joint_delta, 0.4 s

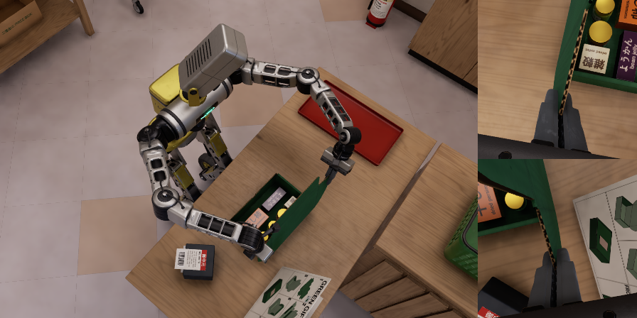R joints 111 34 -104 57 -67 84 -68, 598 -247 1027, 16 20 -97, 99 -3 16, 2. L joints 102 28 -96 55 -59 76 -68, 608 137 1007, 14 -47 -87, -99 1 -16, 2. Torso joints 348. Base. Camera 724 -606 2448, -26 36 -90, 75 66 5

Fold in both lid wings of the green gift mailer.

R525552483611483452699498 L541581445680466377723498 T499 B500500500
